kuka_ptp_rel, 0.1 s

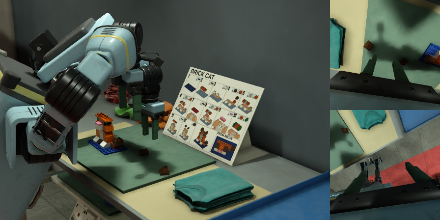R joints 27 125 47 120 -40 101 -129, 317 -293 1140, 0 0 -100, 0 -100 0, 110. L joints 132 14 -88 93 -80 94 -85, 488 10 938, 0 0 -100, -27 96 0, 44. Torso joints 330. Base. Camera -134 -1663 1613, 36 88 -31, 92 -38 -1

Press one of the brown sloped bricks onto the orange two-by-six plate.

R: PTP_REL {A1 0.01, A2 0.05, A3 0.03, A4 0.00, A5 0.04, A6 -0.02, A7 0.03}
L: PTP_REL {A1 -1.41, A2 -3.11, A3 -0.64, A4 -3.66, A5 -1.24, A6 -0.59, A7 -6.35}
